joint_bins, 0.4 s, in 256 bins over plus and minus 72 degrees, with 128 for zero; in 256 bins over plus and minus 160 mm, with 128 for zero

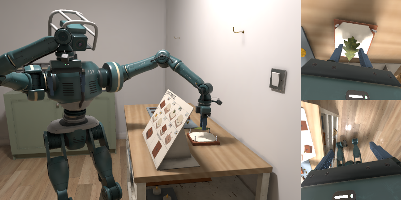R joints 107 32 -70 100 -69 115 -105, 398 -125 334, 0 0 -100, 0 -100 0, 110. L joints -53 133 2 64 -33 58 36, 472 557 78, -1 -1 -100, 83 -55 0, 49. Torso joints 368. Base. Camera 1360 -336 516, -83 51 -23, 53 85 0

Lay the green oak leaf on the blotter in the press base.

128 128 128 128 128 128 128 255 124 129 129 126 129 127 130 107 128 128 128 128
